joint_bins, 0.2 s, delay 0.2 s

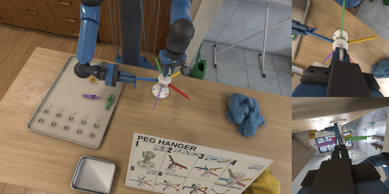R joints 19 1 67 80 -89 67, 450 -109 918, 28 95 -16, -96 28 -1, 10. L joints -24 17 94 0 -111 -160, 491 33 988, 0 0 -100, 8 100 0, 11. Torso joints 806. Camera 852 -205 1556, -41 19 -89, 24 97 9

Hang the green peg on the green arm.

128 128 128 128 128 128 69 128 128 128 128 128 128 0 128
